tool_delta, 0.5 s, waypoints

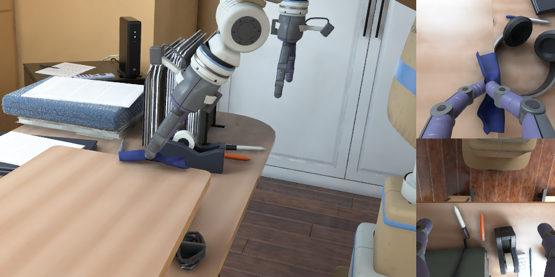R 185 271 1098, 0 100 0, -29 0 -96, 126, tips 0 -74 146, 0 74 147. L -61 299 740, -48 87 12, 25 0 97, 0, tips 0 7 147, 0 -7 148. Camera 1222, 2 35 94, 100 -7 0

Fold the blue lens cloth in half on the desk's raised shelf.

R500500500 L497450507501500501501t500494498i500509496
